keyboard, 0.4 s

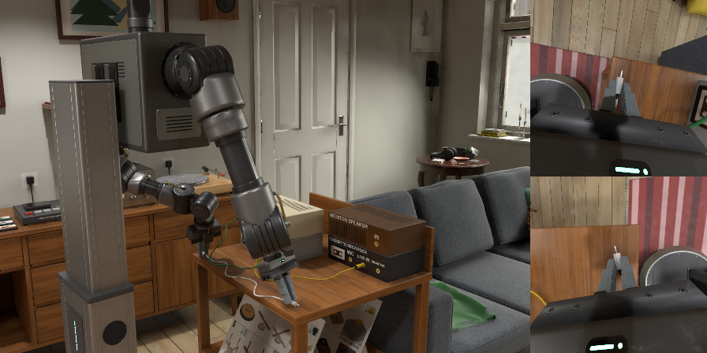R 60 625 1376, 34 91 -23, -69 7 -72, 11. L -228 625 1776, -11 91 41, 86 -12 50, 11. Base. Camera 645, 0 20 98, 100 1 0

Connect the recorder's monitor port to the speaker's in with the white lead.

R> a23 r14 s7 q11 x11 L> a25 r15 s36 e14 x11
